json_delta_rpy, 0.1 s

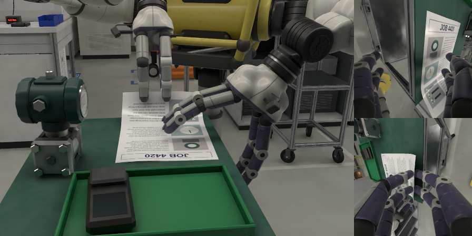R 694 78 1034, 49 27 -83, -73 -39 -56, 0, tips 29 -9 236, 29 14 237, -29 11 236, -29 -11 235. L 750 248 931, 30 -56 -77, 36 -68 63, 202, tips 29 117 234, 29 -117 235, -29 -117 235, -29 115 235. Camera 1514 500 1309, -86 -38 -35, -40 92 0

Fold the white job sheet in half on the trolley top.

{"right": {"position": {"x": 1.9, "y": 0.8, "z": 4.4}, "rotation": {"roll": -0.6, "pitch": 0.9, "yaw": 0.0}}, "left": {"position": {"x": 7.9, "y": 21.4, "z": -2.7}, "rotation": {"roll": -1.6, "pitch": -0.7, "yaw": 0.0}}}
